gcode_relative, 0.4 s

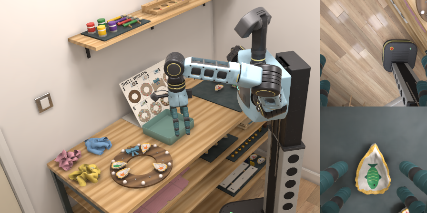R -57 -707 54, 0 1 -100, 66 76 1, 61, tips 19 -38 131, 19 39 131, -19 38 131, -19 -38 131. L 451 355 525, 0 0 -100, 0 -100 0, 112, tips 19 66 131, 19 -66 131, -19 -66 131, -19 66 131. Base. Camera 545 1399 1242, -3 -85 -53, -99 9 -10

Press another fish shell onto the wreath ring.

T1 G91 G1 X-0.3 Y0.1 Z-13.4 A0.0 B0.0 C0.0 S61.4
